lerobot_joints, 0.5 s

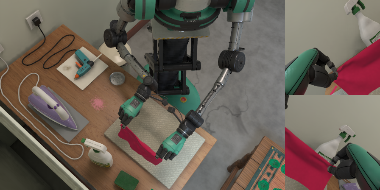R joints -3 23 -20 118 -50 -75 69, 471 -310 123, 40 -44 -81, 63 -50 59, 0, tips 15 43 124, 16 56 124, 7 45 63, -10 43 56, -22 42 51. L joints 48 -1 -54 56 52 -15 -20, 622 -173 121, 40 -43 -81, -54 61 -59, 0, tips 17 -41 123, 19 -54 124, 7 -45 63, -10 -43 56, -22 -42 51. Torso joints 295. Camera 880 -322 1260, -44 8 -90, 9 99 5
{"right_j1.pos": -3.3, "right_j2.pos": 23.4, "right_j3.pos": -19.7, "right_j4.pos": 117.7, "right_j5.pos": -49.6, "right_j6.pos": -75.3, "right_j7.pos": 68.6, "right_grip.pos": 0, "right_thumb_x.pos": 14.6, "right_thumb_y.pos": 43.1, "right_thumb_z.pos": 124.2, "right_index_x.pos": 16.1, "right_index_y.pos": 56.3, "right_index_z.pos": 124.3, "right_middle_x.pos": 6.8, "right_middle_y.pos": 44.9, "right_middle_z.pos": 63.1, "right_ring_x.pos": -10.5, "right_ring_y.pos": 42.7, "right_ring_z.pos": 55.9, "right_little_x.pos": -21.9, "right_little_y.pos": 41.6, "right_little_z.pos": 51.1, "left_j1.pos": 48.4, "left_j2.pos": -0.9, "left_j3.pos": -53.8, "left_j4.pos": 56.0, "left_j5.pos": 51.9, "left_j6.pos": -14.8, "left_j7.pos": -19.9, "left_grip.pos": 0, "left_thumb_x.pos": 16.7, "left_thumb_y.pos": -40.6, "left_thumb_z.pos": 122.7, "left_index_x.pos": 18.6, "left_index_y.pos": -53.9, "left_index_z.pos": 124.0, "left_middle_x.pos": 6.6, "left_middle_y.pos": -45.3, "left_middle_z.pos": 62.6, "left_ring_x.pos": -9.8, "left_ring_y.pos": -42.5, "left_ring_z.pos": 56.0, "left_little_x.pos": -21.8, "left_little_y.pos": -41.8, "left_little_z.pos": 51.0, "t1.pos": 295.2}

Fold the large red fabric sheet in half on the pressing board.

{"right_j1.pos": -3.3, "right_j2.pos": 23.4, "right_j3.pos": -19.7, "right_j4.pos": 117.7, "right_j5.pos": -49.6, "right_j6.pos": -75.3, "right_j7.pos": 68.6, "right_grip.pos": 0, "right_thumb_x.pos": 17.4, "right_thumb_y.pos": 63.4, "right_thumb_z.pos": 115.5, "right_index_x.pos": 18.7, "right_index_y.pos": 40.9, "right_index_z.pos": 118.2, "right_middle_x.pos": 6.8, "right_middle_y.pos": 44.9, "right_middle_z.pos": 62.9, "right_ring_x.pos": -10.6, "right_ring_y.pos": 42.4, "right_ring_z.pos": 56.0, "right_little_x.pos": -21.5, "right_little_y.pos": 41.5, "right_little_z.pos": 51.3, "left_j1.pos": 48.5, "left_j2.pos": -0.9, "left_j3.pos": -53.8, "left_j4.pos": 56.0, "left_j5.pos": 51.9, "left_j6.pos": -14.8, "left_j7.pos": -19.9, "left_grip.pos": 0, "left_thumb_x.pos": 16.8, "left_thumb_y.pos": -54.1, "left_thumb_z.pos": 117.3, "left_index_x.pos": 18.6, "left_index_y.pos": -40.3, "left_index_z.pos": 117.5, "left_middle_x.pos": 6.6, "left_middle_y.pos": -44.6, "left_middle_z.pos": 63.3, "left_ring_x.pos": -9.9, "left_ring_y.pos": -42.7, "left_ring_z.pos": 55.7, "left_little_x.pos": -21.2, "left_little_y.pos": -41.0, "left_little_z.pos": 51.8, "t1.pos": 295.2}
